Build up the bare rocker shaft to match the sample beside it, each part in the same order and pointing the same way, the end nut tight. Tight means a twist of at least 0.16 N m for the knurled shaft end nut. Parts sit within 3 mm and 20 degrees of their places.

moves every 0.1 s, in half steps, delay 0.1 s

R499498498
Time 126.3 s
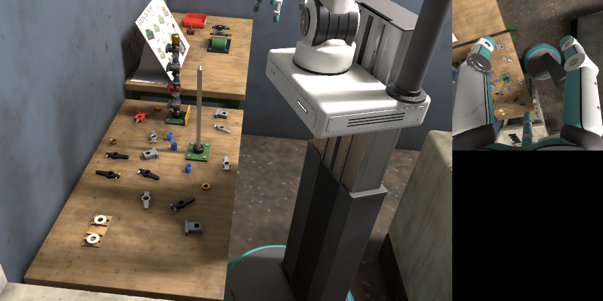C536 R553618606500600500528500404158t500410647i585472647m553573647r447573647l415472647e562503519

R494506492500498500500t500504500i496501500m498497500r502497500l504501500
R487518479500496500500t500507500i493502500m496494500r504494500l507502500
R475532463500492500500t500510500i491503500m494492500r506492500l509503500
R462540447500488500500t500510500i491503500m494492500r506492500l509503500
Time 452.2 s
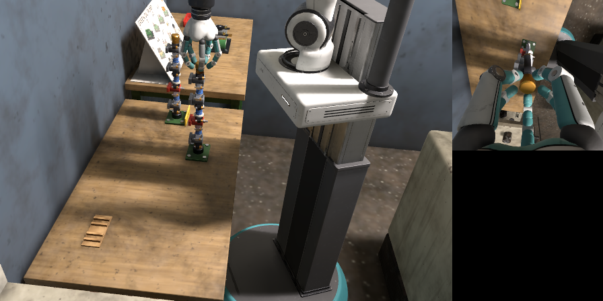C536 R485648557500600500574500433038t500474647i525492647m516522646r484522646l474491647e554515530

R501500502500480500500t500505500i494502500m497497501r503496501l505502500
R503498501500490500500t500505500i494502499m497497500r503496500l505502500
Rt500501500i494502500m497496500r503496500l505502500
R502500499i499500500m497495500l501500500
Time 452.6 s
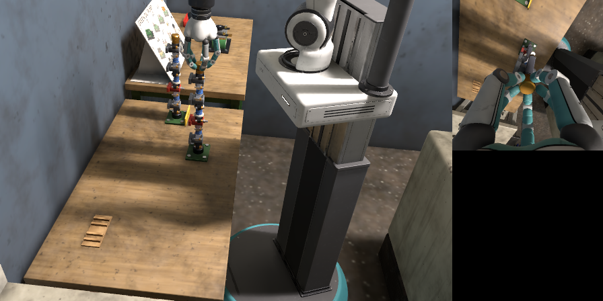C536 R485648557500600500584500445028t500478647i520494647m513519647r487518647l479493647e554515530

Rt500500499i499500499m497496500r501499499
Rt500504498i494502497m498498499r503496498l505502498
R501500502498508501500t500510496i487505494m495493495r507491495l512505494
R500500500498544501500t500514493i481506490m491488491r510486491l518507490
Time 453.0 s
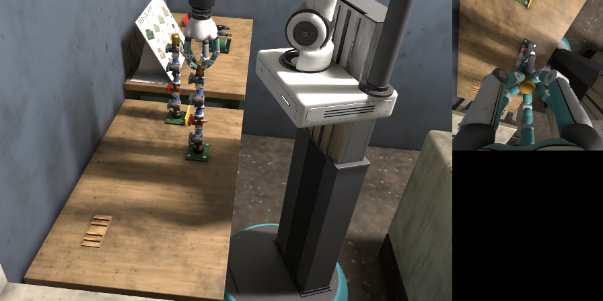C536 R486648557500600500583500444026t500478647i519493647m512516647r487517647l480493647e554515530

R500500500500584500500t500513494r510486491l518506490
R502498499500602500500i481507489m489487491r511485490l519505490
R502498499500604500500t500513493i480507488m489487490r511484489l520505489
R500498500500604500500l520504489
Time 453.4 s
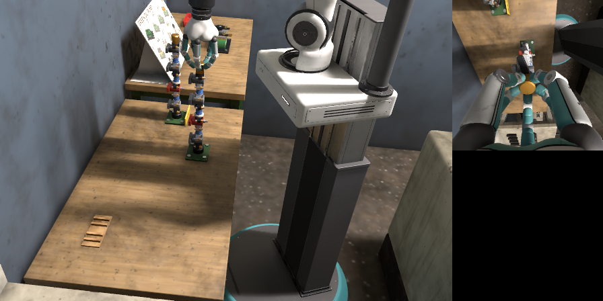C536 R485648557500600500536500407024t500479647i518494647m512515646r488516647l480494647e554515530

R500498500500606500500m488487490
R500498500500606500500i481507489
R500498500500606500500
R501498502500606500500
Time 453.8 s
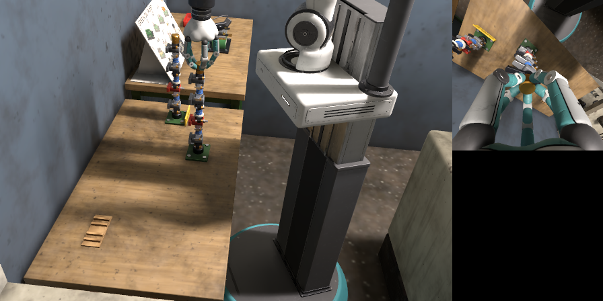C536 R485649557500600500458500409023t500480646i518494647m512515646r488516647l481494647e554515530

R501498502498604501500
R501498502498604501500
R501498502500606500500
R501498502500606500500
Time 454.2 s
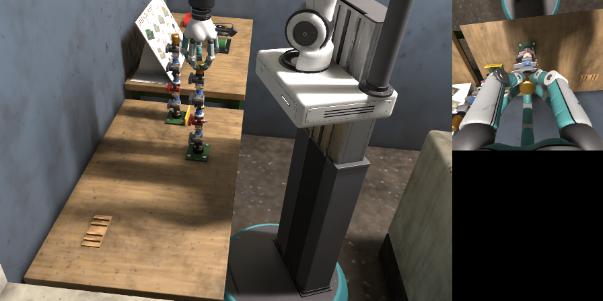C536 R485649557500600500406500466024t500480646i518494647m512516646r488516647l481494647e554515530

R503498501500606500500
R503498501500606500500
R503498501498604501500
R503498501498604501500m488487490l520503489
